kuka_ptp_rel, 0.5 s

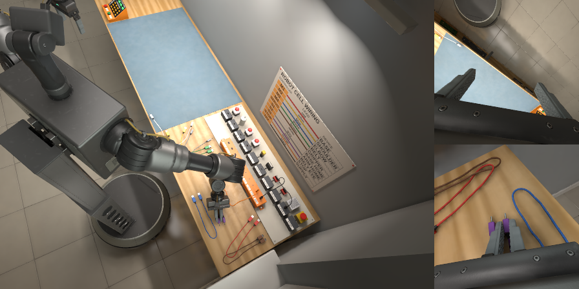R joints 50 44 -126 74 -69 -19 89, 188 -573 18, -50 -52 -70, -72 69 0, 12. L joints -15 128 20 129 -67 29 146, 368 436 512, 0 0 -100, 0 100 0, 110. Torso joints 924. Base. Camera -103 -584 1360, 42 18 -89, 59 -80 11

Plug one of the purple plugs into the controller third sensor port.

R: PTP_REL {A1 3.23, A2 3.50, A3 0.62, A4 7.12, A5 -3.49, A6 -1.66, A7 2.83}
R: GRIP(0.5)
L: PTP_REL {A1 0.06, A2 -0.05, A3 -0.04, A4 0.05, A5 -0.02, A6 -0.02, A7 0.00}
